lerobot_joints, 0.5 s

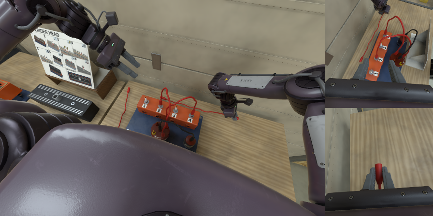R joints 93 3 -142 67 -79 5 66, 526 -260 910, 0 -64 -77, -100 3 -2, 16. L joints 115 94 -92 126 -74 35 63, 391 253 1201, 20 -61 -77, -95 -30 0, 45. Torso joints 824. Base. Camera 116 28 1516, 44 18 -88, 38 -93 0
{"right_j1.pos": 92.7, "right_j2.pos": 3.0, "right_j3.pos": -142.1, "right_j4.pos": 67.2, "right_j5.pos": -78.8, "right_j6.pos": 4.7, "right_j7.pos": 65.7, "right_grip.pos": 14, "left_j1.pos": 114.8, "left_j2.pos": 94.0, "left_j3.pos": -91.7, "left_j4.pos": 126.4, "left_j5.pos": -73.8, "left_j6.pos": 35.3, "left_j7.pos": 63.1, "left_grip.pos": 41, "t1.pos": 823.5, "forward.pos": 0.0, "left.pos": 0.0, "turn_left.pos": 0.0}

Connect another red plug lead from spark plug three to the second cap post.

{"right_j1.pos": 107.8, "right_j2.pos": 14.5, "right_j3.pos": -143.9, "right_j4.pos": 88.3, "right_j5.pos": -76.9, "right_j6.pos": -5.5, "right_j7.pos": 69.3, "right_grip.pos": 0, "left_j1.pos": 115.2, "left_j2.pos": 93.9, "left_j3.pos": -91.4, "left_j4.pos": 126.3, "left_j5.pos": -74.3, "left_j6.pos": 35.6, "left_j7.pos": 63.2, "left_grip.pos": 41, "t1.pos": 820.4, "forward.pos": 0.0, "left.pos": 0.0, "turn_left.pos": 0.0}
